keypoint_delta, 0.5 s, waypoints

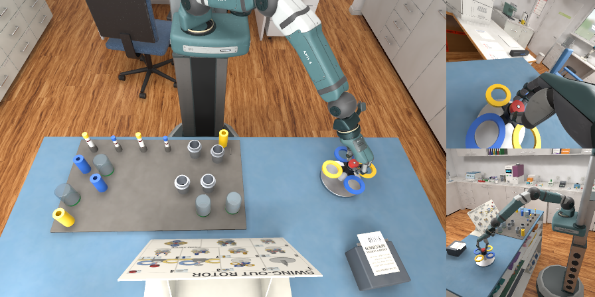R 471 741 459, 20 97 11, 46 0 -89, 20, tips 12 27 124, 24 61 125, 4 63 125. Base. Camera 862, 3 83 56, 100 -4 0

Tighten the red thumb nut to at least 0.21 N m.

R514497505462505495485505485t500494500i500506500m500506500 B500500500
